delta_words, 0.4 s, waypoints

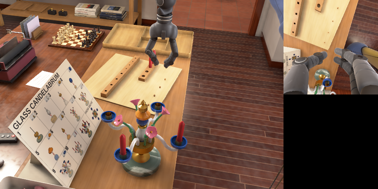R 102 617 1074, 1 100 -2, 100 -1 -6, 20, tips 0 -22 176, 15 20 178, -15 20 178. Base. Camera 861, 2 59 80, 100 -3 0

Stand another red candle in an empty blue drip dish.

R left 13 down 29 away 143 tipaway 1 cw 2 tipleft 1 open 1t500500500i500499500m500500501 B500500500
